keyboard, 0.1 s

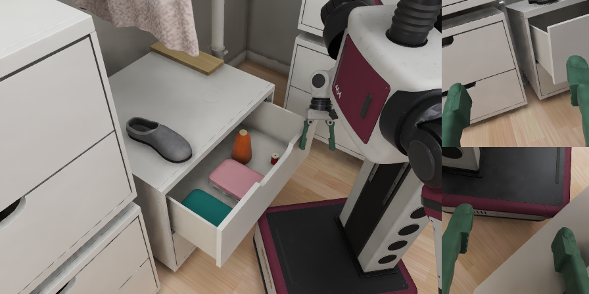R 326 849 830, -2 82 -57, -100 -3 -1, 84. L 130 788 216, -66 7 75, 75 -3 66, 100. Camera 1020, 1 72 69, 100 -1 0

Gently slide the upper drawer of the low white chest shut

R> a8 w7 e4
